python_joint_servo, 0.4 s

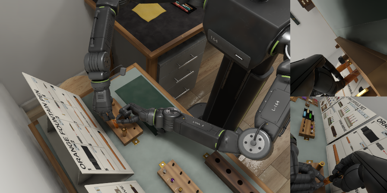R joints 96 39 -111 86 110 -38 -10, 576 -111 117, -12 6 -99, 64 77 -3, 2, tips 10 32 104, 21 49 105, 5 46 104, -9 36 48, -18 35 43. L joints 58 22 -96 91 -52 -25 30, 555 -103 69, 96 -25 -14, 25 97 0, 0, tips 13 -34 103, 14 -46 105, 6 -37 56, -9 -35 50, -18 -34 45. Torso joints 742. Base. Camera 791 344 917, -37 -45 -81, -78 63 0
right.servo_j([1.674, 0.680, -1.946, 1.504, 1.918, -0.667, -0.179])
right.gripper.move(0.002)
right.move_thumb(0.010, 0.032, 0.104)
right.move_index(0.021, 0.049, 0.105)
right.move_middle(0.005, 0.046, 0.104)
right.move_ring(-0.009, 0.036, 0.048)
right.move_little(-0.018, 0.035, 0.043)
left.servo_j([1.006, 0.378, -1.671, 1.586, -0.905, -0.432, 0.520])
left.gripper.move(0.000)
left.move_thumb(0.013, -0.034, 0.103)
left.move_index(0.014, -0.046, 0.105)
left.move_middle(0.006, -0.037, 0.056)
left.move_ring(-0.009, -0.035, 0.050)
left.move_little(-0.018, -0.034, 0.045)
torso.move(0.742)
base.move(0.000, 0.000, 0.000)

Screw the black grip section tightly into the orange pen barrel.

right.servo_j([1.846, 0.593, -2.160, 1.683, 1.293, -0.707, 1.076])
right.gripper.move(0.000)
right.move_thumb(0.012, 0.047, 0.098)
right.move_index(0.018, 0.039, 0.102)
right.move_middle(0.005, 0.042, 0.102)
left.servo_j([0.996, 0.370, -1.657, 1.558, -0.931, -0.415, 0.540])
left.move_thumb(0.014, -0.038, 0.102)
left.move_index(0.015, -0.041, 0.103)
torso.move(0.744)
